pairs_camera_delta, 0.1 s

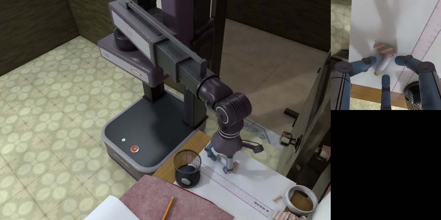R 189 164 838, 7 68 73, -81 47 -35, 41, tips 0 -28 147, 25 14 147, -25 14 146. Camera 758, -7 -68 -73

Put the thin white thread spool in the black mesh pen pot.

position x=+0 y=+4 z=+4 grip=+1 thumb thumb_x=+0 thumb_y=-1 thumb_z=+0 index index_x=+0 index_y=+0 index_z=+0 middle middle_x=+0 middle_y=+0 middle_z=+0
